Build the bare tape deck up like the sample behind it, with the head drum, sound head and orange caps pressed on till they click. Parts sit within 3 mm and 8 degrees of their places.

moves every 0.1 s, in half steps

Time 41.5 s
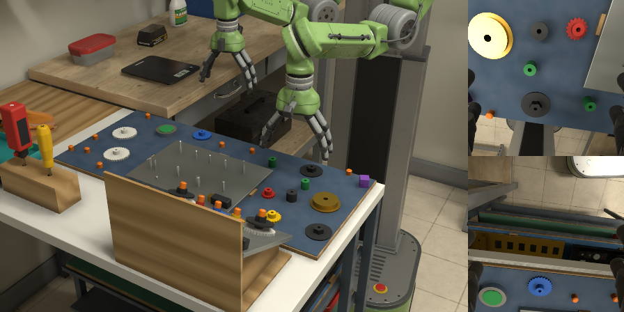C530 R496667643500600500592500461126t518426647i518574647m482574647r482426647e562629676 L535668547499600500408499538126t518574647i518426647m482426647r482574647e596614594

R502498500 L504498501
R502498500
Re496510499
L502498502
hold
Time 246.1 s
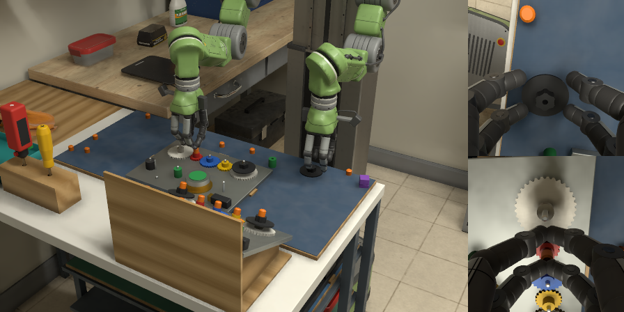C530 R473682580500600499554501584000t519496647i518506647m482506646r482495646e496642651 L552687562500600499465499406036t518526646i518474646m482474646r482526646e587643629

R499506504r500516492
hold
R501508504
R501510504
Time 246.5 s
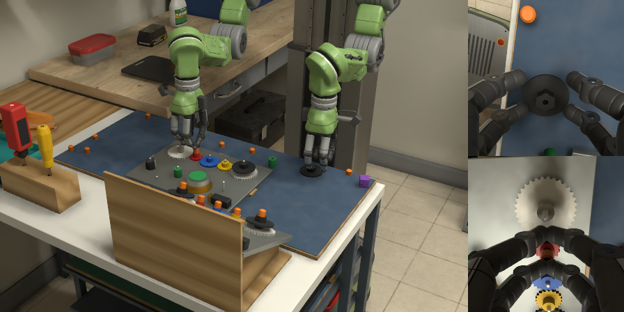C530 R473682580500600499554501584000t519496647i518506647m482505646r482495646e496642651 L552687562500600499465499406036t518526646i518474646m482474646r482526646e587643629

hold
R501510504
R501512504
R501514506
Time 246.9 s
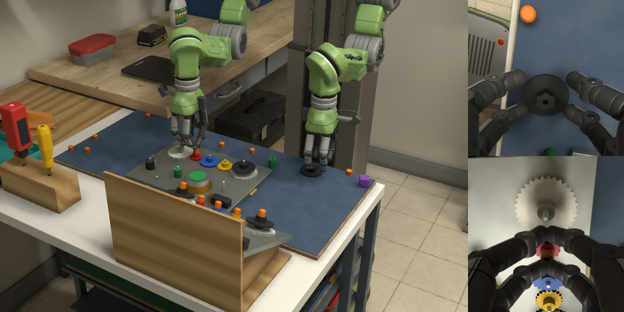C530 R473683580500600499554501584000t519496647i518506647m482506646r482495646e496642651 L552687563500600499465499406036t518526646i518474646m482474646r482526646e587643629

hold
R501516506
R501518506
hold
R501520508
R501522508
R500500500500500500500
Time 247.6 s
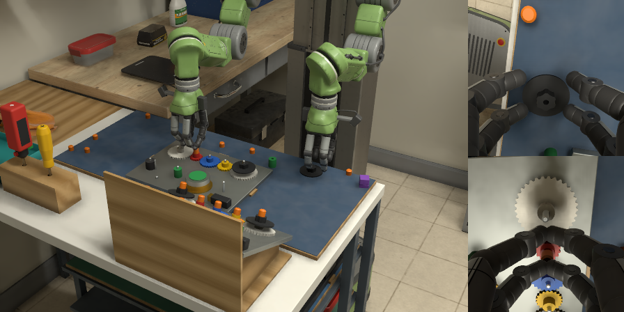C530 R473683580500600498554502584000t519496647i518506647m482506645r482495645e496642651 L553687563500600499465499406036t518526646i518474646m482474646r482526646e587643629

R500500502502500500500
hold
Rt500510495i500484493m500487494r500513494
Ri500485493
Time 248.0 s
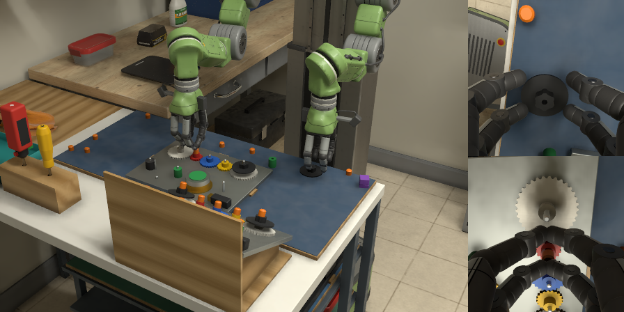C530 R473683580500600499554501584000t519496647i518507647m482506646r482495646e496642651 L552687562500600499465499406036t518526646i518474646m482474646r482526646e587643629

Rt500507496i500489495m500491496r500509496
Rt499506497i500490496m500492497r500508497
R501500504t499503498i500493497m500496498r500505498
R501500504502500500500t500495500i500503499m500504500r500496500
Rt500487500i500511500m500512501r500488500
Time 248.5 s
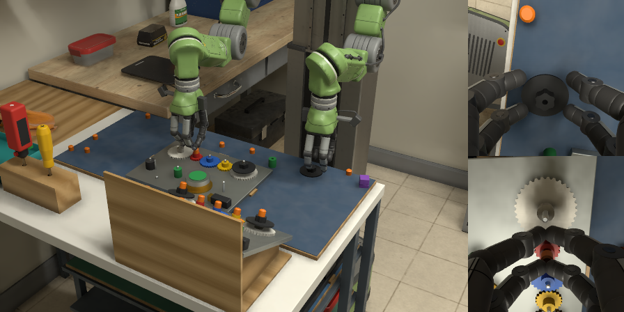C530 R473683580500600499554500584000t518492647i518508646m482507645r482492646e496642651 L552687562500600499465499406036t518526646i518474646m482474646r482526646e587643629

Rt500486500i500513500m500514501r500487500
Rt500490500m500512501
hold
hold
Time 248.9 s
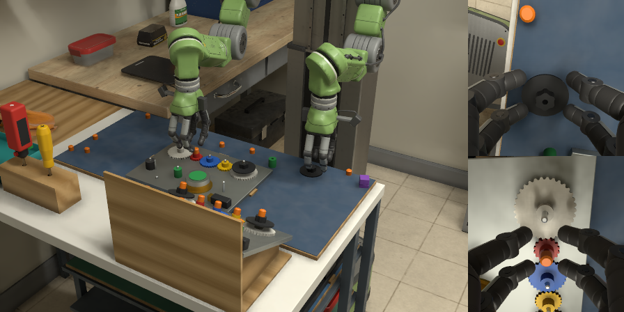C530 R473683580500600500554500584024t518480647i518520647m482520646r482480647e496642651 L552687562500600499465499406036t518526646i518474646m482474646r482526646e587643629

hold
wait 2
R501502504
R501506504
R499508504500498500500
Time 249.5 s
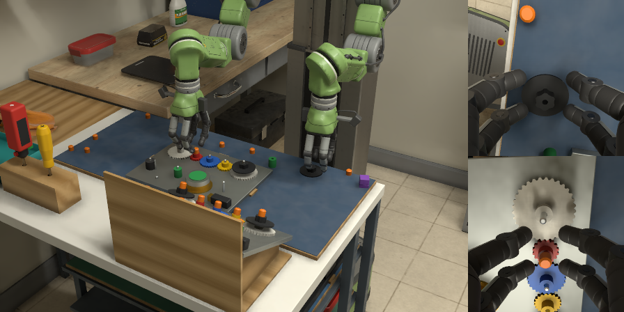C530 R473684580500600500554500584024t518480647i518520647m482520646r482480647e496642651 L552687562500600499465499406036t518526646i518474646m482474646r482526646e587643629

R499510504
R499510504502500500500
R501510504
hold
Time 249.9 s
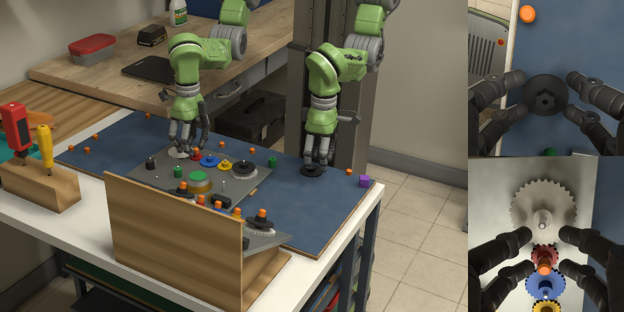C530 R473686581500600501554499584024t518480647i518520647m482520646r482480647e496642651 L552687562500600499465499406036t518526646i518474646m482474646r482526646e587643629

hold
R500500502
hold
Rt500501500i500499500m500499500r500501500
Rt500505500i500495500m500495500r500505500
hold
Rt500505500i500495500m500495500r500505500
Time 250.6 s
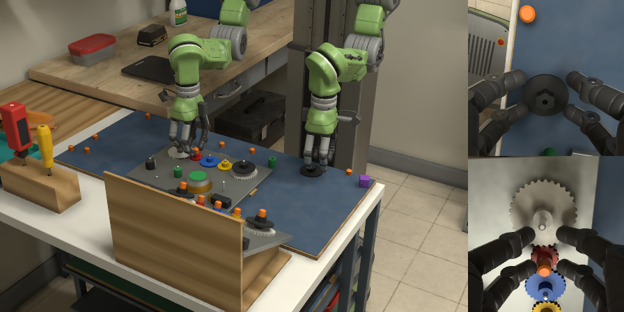C530 R473687581500600501554499584017t518484647i518516647m482517646r482483647e496643651 L552687562500600499465499406036t518526646i518474646m482474646r482526646e587643629

Rt500505500i500495500m500495500r500505500
Rt500505500i500495500m500495500r500501500
Rt500505500i500495500m500495500
Rt500505500i500495500m500495500r500500499
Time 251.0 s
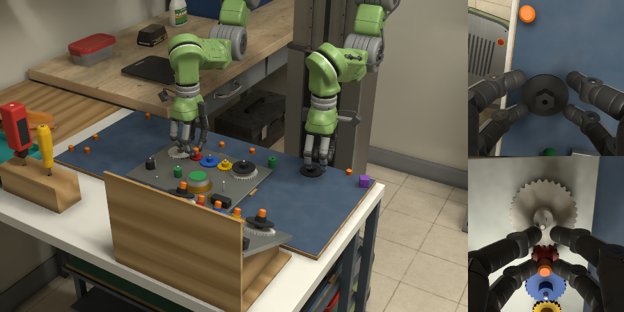C530 R473686581500600501554499584005t518490647i518511647m482512647r482484647e496643651 L552687562500600499465499406036t518526646i518474646m482474646r482526646e587643629

Rt500505500i500495500m500500499
Rt500505500i500495500m500501500
Rt500502499i500496498m500495498r500505498
Rt500504497i500492495m500489496r500511496
Rt500505497i500491495m500488496r500511497
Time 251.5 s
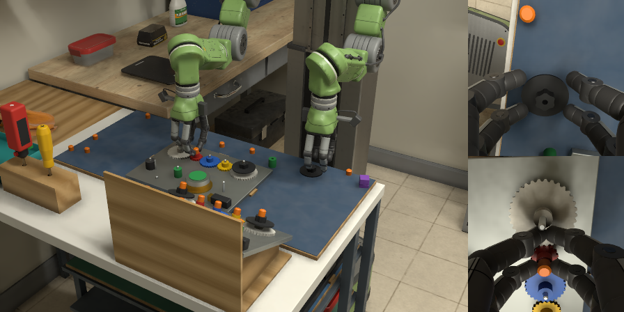C530 R473687581500600501554499584000t518494646i518506646m482510646r482485646e496643651 L552687562500600499465499406036t518526646i518474646m482474646r482526646e587643629

Rt500505497m500489496r500511496
hold
hold
hold
R500498502
R500496502
hold
R500498502
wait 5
Lr500499500
Rt500502498i500495497m500492496r500508497 Li500502500m500502500r500498500
Rt500494500i500504500m500501499r500501499 Lt500495499i500508498m500508498r500492498
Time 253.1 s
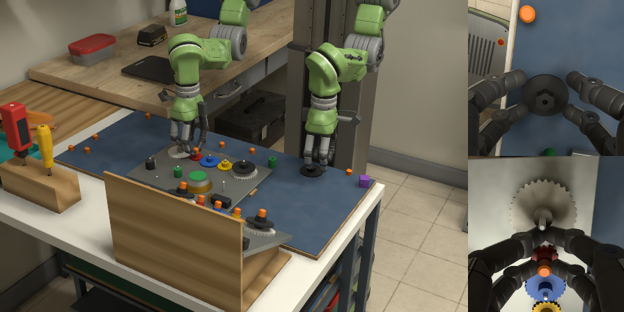C530 R473686581500600501554499584000t518493645i518506645m482510646r482485646e496643651 L552687562500600499465499406035t518525646i518475646m482475646r482524646e587643629

Rt500487501i500513501m500509500r500495500 Lt500498500i500503500m500502500r500498500
Rt500486501i500515501m500510500r500494500 Lt500496500i500506499m500505499r500494499
Rm500509500r500494500 Lt500502501i500498501m500498501r500502501
Rm500505500 Lt500501501m500498501r500502501
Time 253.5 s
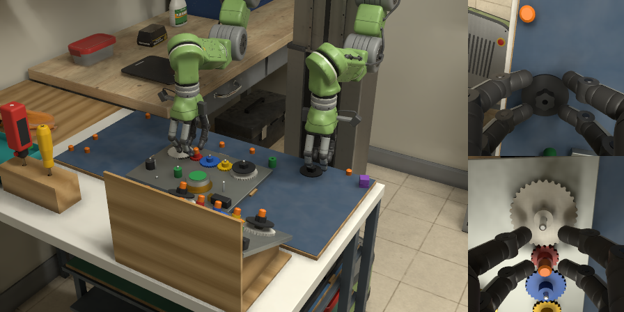C530 R473686581500600501554499584025t518479646i518520646m482520646r482480646e496643651 L552687562500600499465499406028t518523646i518479646m482479646r482521646e587643629

R502500502t500499500m500502500r500499500 Lt500501501
hold
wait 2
R500494502
R500486502
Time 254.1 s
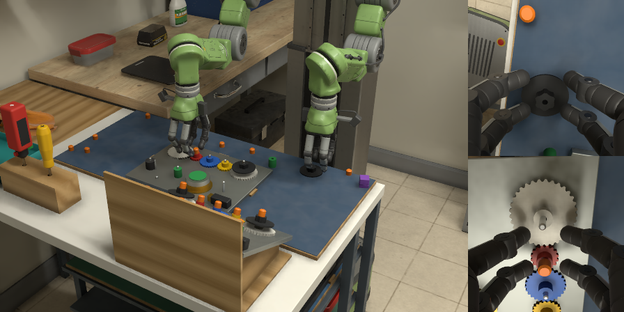C530 R473686581500600501554499584027t518479646i518521646m482521646r482479646e496642651 L552687562500600499465499406030t518523647i518477646m482477647r482523647e587643629

R498474502
R495462503
R476464508500504500500
R453474513500512500500
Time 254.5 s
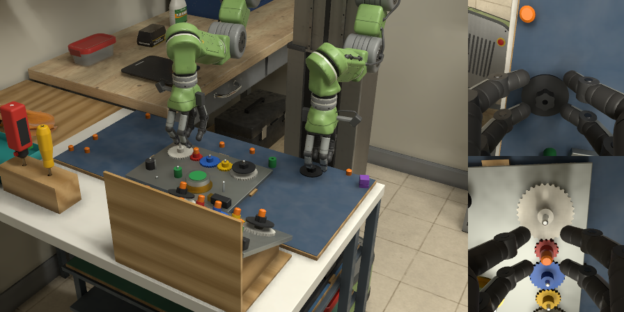C530 R471680581500600500554500584027t518479646i518521646m482521646r482479646e495640650 L552687562500600499465499406030t518523647i518477646m482477647r482523647e587643629

R434486518500522500500
R424494520500528500500
R422498520500530500500
R422498520500530502500 L497500504
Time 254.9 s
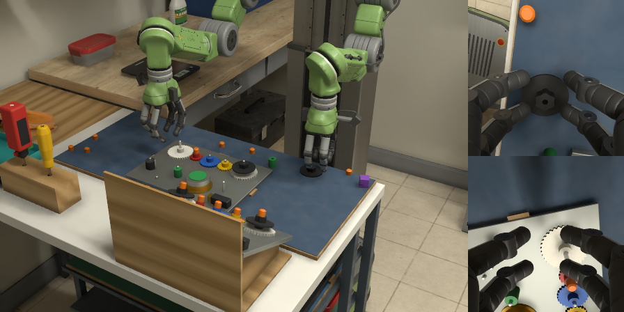C530 R457678584501600500568499574027t518479646i518521646m482521646r482479646e488638650 L552687562500600499465499406030t518523647i518477646m482477647r482523647e587643629

R420498519500530502500 L493500505
R419498521500530502500 L491502505
R419496521500530502500 L489502506
R421498521500530500500 L487502508
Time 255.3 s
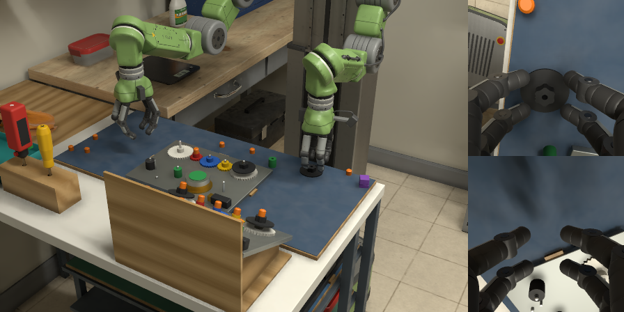C530 R436678588500600500585500553027t518479646i518521646m482521646r482479646e479636648 L550688563500600499465499406030t518523647i518477646m482477647r482523647e587644629

R422498520500530502500 L486502510
R422496518498530502500 L487502508
R422496518498530502500 L487504506
R420498519500530502500 L487504506
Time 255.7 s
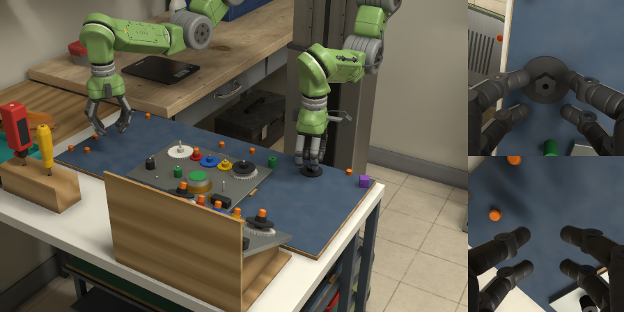C530 R418678592500600500595500532027t518479646i518521646m482521646r482479646e470631647 L547689565500600499465499406030t518523647i518477646m482477647r482523647e587644628

R424502520500530502500 L487506508
R428504520498530502500 L487508508
R434514519498526502500 L491508507
R441526517500522502500 L495510505
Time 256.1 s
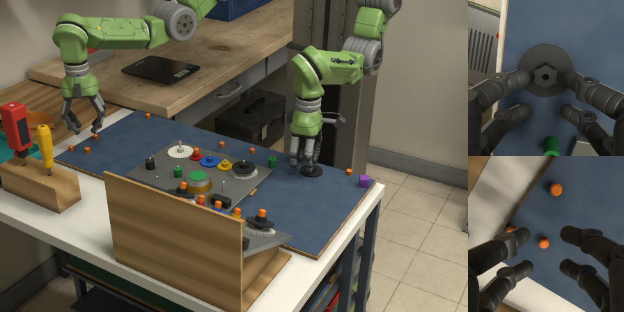C530 R402680596501600500599499511027t518479646i518521646m482521646r482479646e459624647 L544690566500600499465499406030t518523647i518477646m482477647r482523647e587645628

R451532512500514502500 L499508504
R462528508 L502504500
R475520506 L502502500
R485512504
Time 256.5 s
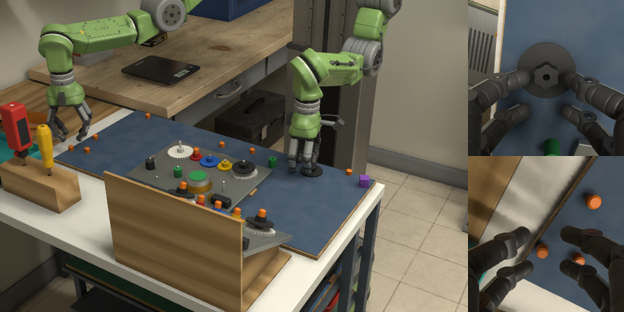C530 R392686598501600500600500505027t518479646i518521646m482521646r482479646e453617645 L543692566500600499465499406030t518523647i518477646m482477647r482523647e587645628

R495506503
R500500502
hold
hold
hold
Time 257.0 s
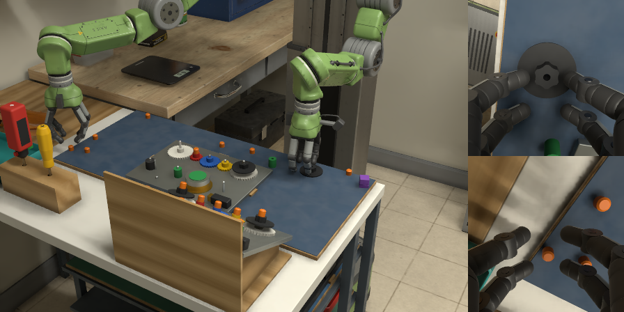C530 R391687598500600499600500505027t518479646i518521646m482521646r482479646e452616645 L543692566500600499465499406030t518523647i518477646m482477647r482523647e587645628

hold
hold
R506496501
hold
hold
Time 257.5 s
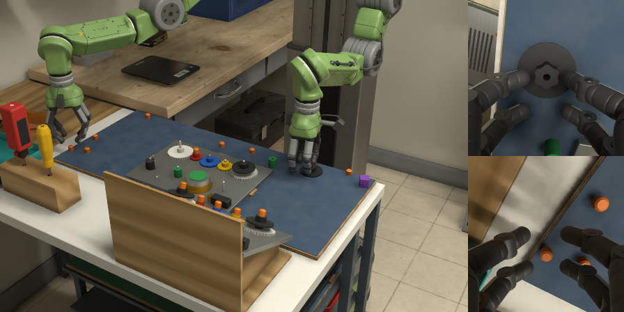C530 R391687598500600500600500505027t518479646i518521646m482521646r482479646e452617645 L543692566500600499465499406030t518523647i518477646m482477647r482523647e587645628

hold
L502500500t500496500i500503500m500504500r500497500
R502498502 L502502498t500496499i500504499m500504499r500495499
Lt500491497i500511497m500512496r500488496
Lt500486495i500519493m500519493r500480493
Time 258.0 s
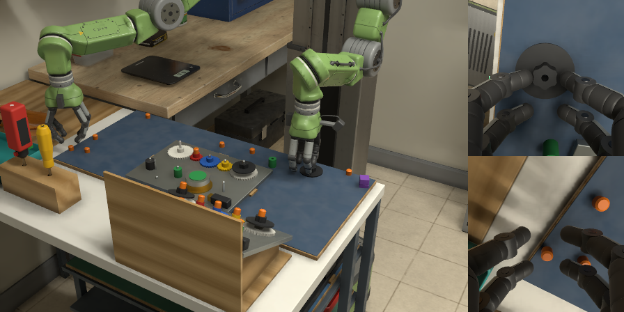C530 R391687598500600499600500505027t518479646i518521646m482521646r482479646e452617645 L543692566500600499465499406021t518519646i518481645m482482645r482518646e587646628

Lt500487495i500518493m500518493r500482493
Lt500504501i500496502m500493503r500508503
Lt500505502i500495503m500487505
Lt500505503i500494503
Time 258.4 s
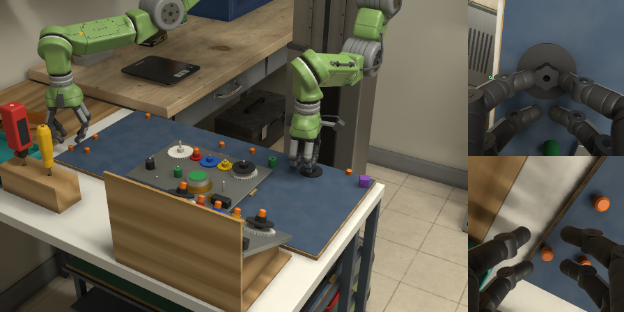C530 R391687598500600499600500505027t518479646i518521646m482521646r482479646e452617645 L543692566500600499465499406020t518518646i518482646m482486645r482514645e587646628

Lt500500501i500497501m500499502r500500502
Lt500495500m500503501
Lt500494499m500504500
Lt500494500i500500499m500505500r500494500
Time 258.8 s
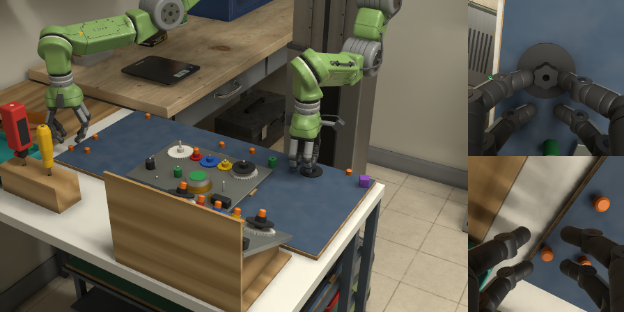C530 R391687598500600499600500505027t518479646i518521646m482521646r482479646e452617645 L543692566500600499465499406020t518516647i518480647m482485647r482515647e587646628

L504502503t500499500m500505500r500494500
Lm500505500r500494500
Li500499501m500505500r500494500
Lm500505500r500494500
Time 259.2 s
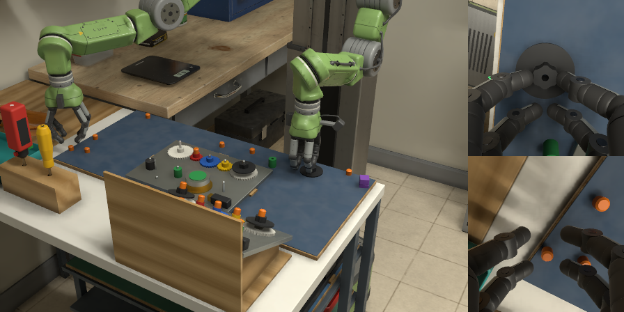C530 R391687598500600499600500505027t518479646i518521646m482521646r482479646e452617645 L543692566500600499465499406020t518516647i518480646m482490647r482508647e587646628

Lm500505500
L506500503t500496499i500504499m500504498r500496498
Lt500491497i500511496m500511494r500489494
Lt500486494i500518493m500517490r500482490
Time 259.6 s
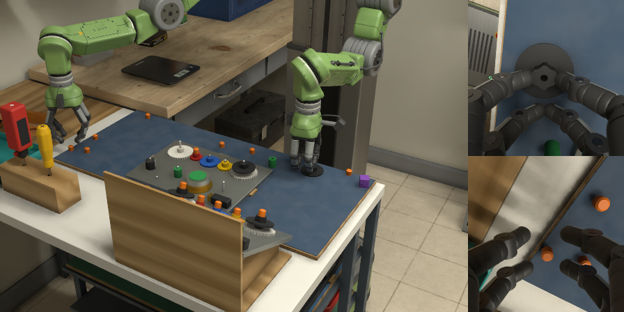C530 R391687598500600499600500505027t518479646i518521646m482521646r482479646e452617645 L544692566500600499465499406017t518514647i518481646m482493646r482505647e587645628

Lt500487494i500519492m500518490r500481489
Lt500487495i500519493m500518491
Lr500481490
hold
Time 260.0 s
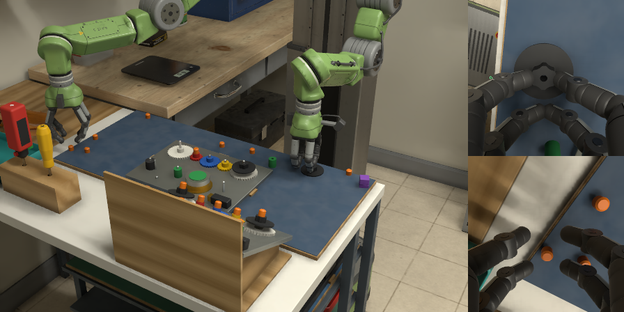C530 R391687598500600499600500505027t518479646i518521646m482521646r482479646e452617645 L544692566500600499465499406015t518513646i518482646m482494646r482504646e587646628

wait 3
Rt500501500i500498500m500498500r500502500 L502494500
Rt500505499i500493498m500493498r500507498 L502486502
Rt500501500i500499500m500499500r500501500 L502472502
Rt500504499i500494499m500494499r500505499 L500458500
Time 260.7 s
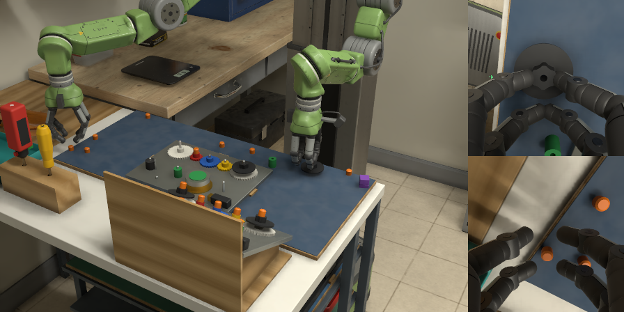C530 R391687598500600499600500505020t518482646i518517645m482517645r482483645e452617645 L544689566500600499465499406015t518513646i518482646m482494646r482504646e587644628

Rt500498501i500503501m500503501r500497501 L498446502500502500500
L491442505500504500500
Rt500498501e498498498 L468454509500506500500e488466486
L442472517500506500500
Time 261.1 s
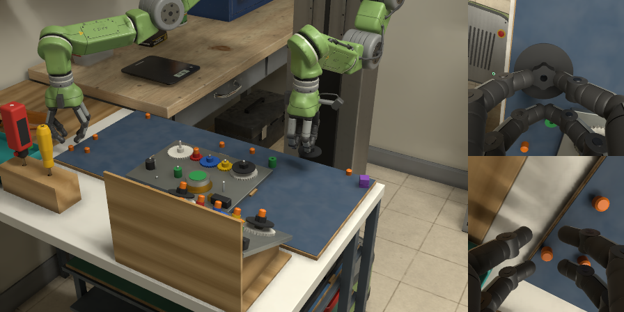C530 R391687598500600499600500505023t518480647i518519646m482519646r482481646e452617645 L540678567499600499462499407015t518513646i518482646m482494646r482504646e585638626

L428486520500506500500e474484473
L422496520500506500500
L420498519502506502500
L422498520502506502500
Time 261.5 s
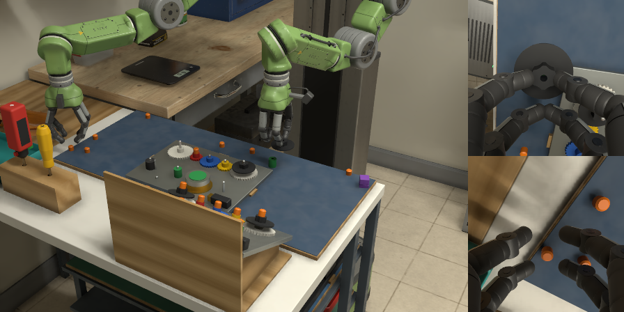C530 R391687598500600500600500505024t518480647i518520646m482520646r482480646e452616645 L523676571500600499458499409015t518513646i518482646m482494646r482504646e578636620

R504498501 L421496521500506502500
R504500501 L421496523500506502500
R504504503 L421498523500506502500
R504506503 L422498520500506502500
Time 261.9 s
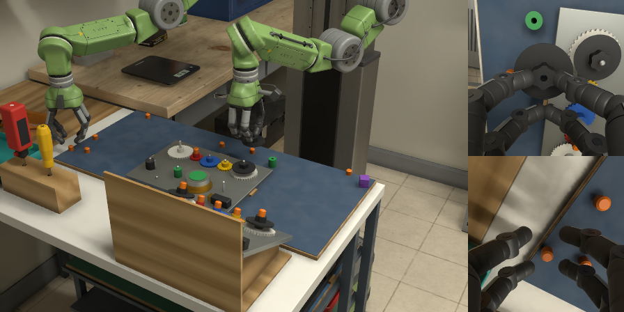C530 R391688598500600499600500505024t518480647i518520646m482520646r482480646e452616645 L505676576500600499454499411015t518513646i518482646m482494646r482504646e568636615

R504506503 L422498520500506502500
R504506501 L422500520499506504500
R504508501 L422500520501506504500
R504508501 L424498520502506502500
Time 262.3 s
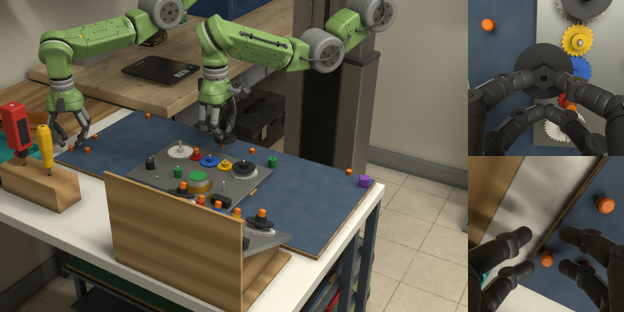C530 R391690598500600500600500505024t518480647i518520646m482520646r482480646e452616645 L487676580500600499450499413015t518513646i518482646m482494646r482504646e555634612

R504506501 L424498520500506502500
R506506503 L426498518500506502500
L432498517
R506500503 L439500516499500504500
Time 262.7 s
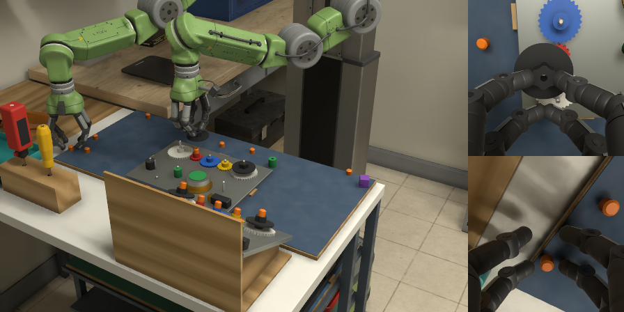C530 R391692598500600499600500505024t518480647i518520646m482520646r482480646e452616645 L471676584501600499446500416015t518513646i518482646m482494646r482504646e541630611

R506498501 L449504514
R506498501 L460508512
L475510506
L488510502
